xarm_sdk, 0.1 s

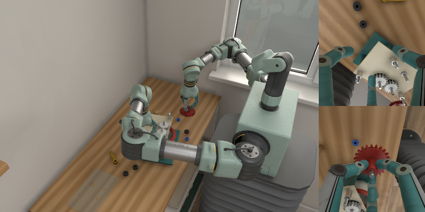R 409 -256 1018, 0 0 -100, -87 50 0, 17, tips 0 -16 146, 14 8 146, -15 9 146. L 512 62 1053, 0 0 -100, 98 -19 0, 81, tips 0 52 147, 40 -23 147, -41 -23 147. Base. Camera 34 899 2039, 33 -69 -64, -90 -43 0
right.set_servo_cartesian([408.9, -255.7, 1018.2, 179.9, 0.2, -119.7])
right.set_gripper_position(100)
right.move_thumb(0.0, -15.7, 146.4)
right.move_index(14.2, 8.0, 146.3)
right.move_middle(-14.6, 8.6, 146.3)
left.set_servo_cartesian([511.9, 61.7, 1053.3, 179.9, -0.3, 79.3])
left.set_gripper_position(484)
left.move_thumb(0.0, 52.1, 147.0)
left.move_index(40.3, -23.3, 146.8)
left.move_middle(-40.6, -23.4, 146.6)
base.move(0.0, 0.0, 0.0)

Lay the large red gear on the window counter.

right.set_servo_cartesian([389.9, -282.0, 956.6, 179.9, 0.0, -119.6])
right.set_gripper_position(13)
right.move_thumb(0.0, -6.8, 142.4)
right.move_index(4.1, 1.4, 141.2)
right.move_middle(-4.0, 1.9, 140.6)
left.set_servo_cartesian([477.8, -4.7, 1065.1, 180.3, 0.1, 71.3])
left.set_gripper_position(454)
left.move_thumb(0.0, 52.1, 146.0)
left.move_index(37.6, -21.9, 146.8)
left.move_middle(-37.9, -22.0, 146.6)
